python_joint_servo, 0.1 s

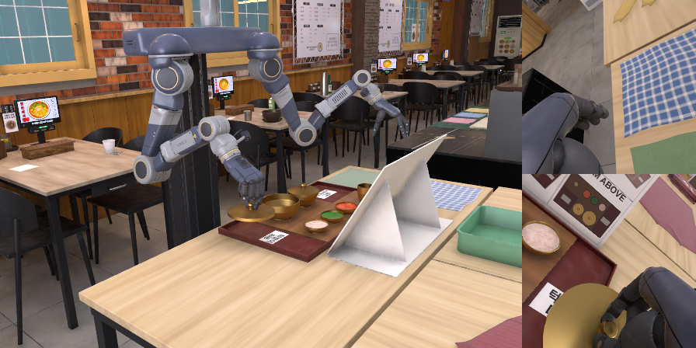R joints -34 -16 31 130 5 -79 5, 366 -197 112, 0 0 -100, 100 4 0, 3, tips 15 33 124, 16 58 125, 6 45 62, -10 43 56, -22 42 51. L joints 67 35 -15 93 27 -92 -22, 408 550 183, 0 0 -100, -94 -35 0, 96, tips 15 12 123, 21 -106 124, 4 -106 125, -13 -107 122, -28 -104 102. Torso joints 635. Base. Camera 1167 -1057 547, -64 72 -28, 75 66 -4
right.servo_j([-0.589, -0.272, 0.536, 2.265, 0.094, -1.380, 0.086])
right.gripper.move(0.003)
right.move_thumb(0.015, 0.033, 0.124)
right.move_index(0.016, 0.058, 0.125)
right.move_middle(0.006, 0.045, 0.062)
right.move_ring(-0.010, 0.043, 0.056)
right.move_little(-0.022, 0.042, 0.051)
left.servo_j([1.167, 0.610, -0.267, 1.617, 0.470, -1.607, -0.377])
left.gripper.move(0.096)
left.move_thumb(0.015, 0.012, 0.123)
left.move_index(0.021, -0.106, 0.124)
left.move_middle(0.004, -0.106, 0.125)
left.move_ring(-0.013, -0.107, 0.122)
left.move_little(-0.028, -0.104, 0.102)
torso.move(0.635)
base.move(0.000, 0.000, 0.000)

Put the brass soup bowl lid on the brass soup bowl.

right.servo_j([-0.637, -0.268, 0.446, 2.280, 0.029, -1.391, 0.157])
right.gripper.move(0.000)
right.move_thumb(0.017, 0.052, 0.117)
right.move_index(0.019, 0.039, 0.117)
right.move_little(-0.022, 0.042, 0.050)
